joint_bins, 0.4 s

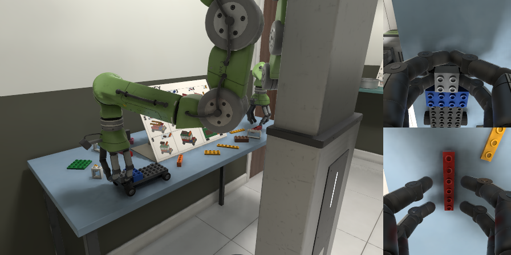R joints 50 -12 42 64 38 -116 -17, 329 -498 51, 0 0 -100, 100 10 0, 32, tips 18 -24 147, 18 24 147, -18 24 146, -18 -24 147. L joints 25 -28 22 107 136 124 -69, 303 304 54, 0 2 -100, 100 -1 0, 0, tips 18 9 142, 18 -3 140, -18 -21 146, -18 21 146. Torso joints 771. Base. Camera -306 587 413, 69 -66 -31, -69 -72 0

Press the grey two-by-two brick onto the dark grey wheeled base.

128 128 128 128 128 128 128 65 128 128 128 128 128 128 128 128 128 128 128 128 128 129 126 127 130 124 130 0 128 128 128 128 128 128 128 128 128 128 128 128 128 128 128 128
